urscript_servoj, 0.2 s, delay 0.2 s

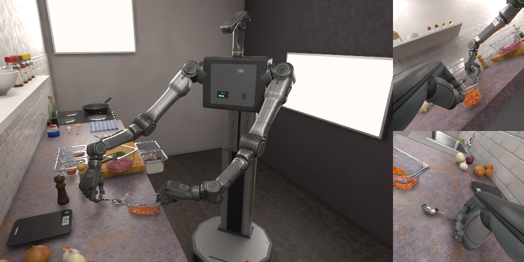R joints 33 31 51 50 -59 -27, 752 -458 6, -7 12 -99, 97 24 -4, 0, tips 21 45 127, 22 64 131, 8 53 76, -12 51 68, -26 49 62. L joints 42 -7 37 88 -56 -98, 718 -143 63, 17 -69 -71, -24 67 -71, 0, tips 19 -45 147, 20 -65 149, 7 -53 74, -12 -51 67, -26 -50 60. Torso joints 942. Camera 1582 399 722, -87 -37 -32, -39 92 0
servoj([0.5839, 0.5341, 0.8846, 0.8792, -1.0283, -0.4784]) # right
rq_move(255) # right
set_thumb([0.021, 0.045, 0.127]) # right
set_index([0.022, 0.064, 0.131]) # right
set_middle([0.008, 0.053, 0.076]) # right
set_ring([-0.012, 0.051, 0.068]) # right
set_little([-0.026, 0.049, 0.062]) # right
servoj([0.7314, -0.1251, 0.6395, 1.5387, -0.9824, -1.7172]) # left
rq_move(255) # left
set_thumb([0.019, -0.045, 0.147]) # left
set_index([0.020, -0.065, 0.149]) # left
set_middle([0.007, -0.053, 0.074]) # left
set_ring([-0.012, -0.051, 0.067]) # left
set_little([-0.026, -0.050, 0.060]) # left
set_torso([0.942])

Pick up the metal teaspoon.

servoj([0.5806, 0.5311, 0.8861, 0.8762, -1.0235, -0.4786]) # right
rq_move(254) # right
set_thumb([0.022, 0.049, 0.126]) # right
set_index([0.023, 0.060, 0.128]) # right
set_middle([0.008, 0.053, 0.077]) # right
servoj([0.7317, -0.1250, 0.6381, 1.5425, -0.9834, -1.7203]) # left
set_thumb([0.019, -0.054, 0.145]) # left
set_index([0.021, -0.054, 0.145]) # left
set_middle([0.007, -0.053, 0.075]) # left
set_little([-0.025, -0.049, 0.061]) # left
